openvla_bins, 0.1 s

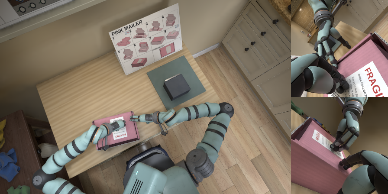R -34 136 1006, -38 25 89, -92 -23 -33, 81, tips 13 -10 103, 18 89 104, 4 90 105. L -130 159 981, 8 16 98, -85 52 -2, 0, tips 11 -50 99, 17 -34 101, 4 -36 101. Base. Camera 1940, 0 -27 -96

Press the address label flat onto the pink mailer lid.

128 128 128 128 128 128 231 128 128 128 128 128 128 128 128 128 129 132 127 128 128 128 1 128 128 128 128 128 128 128 128 128 128 128 128
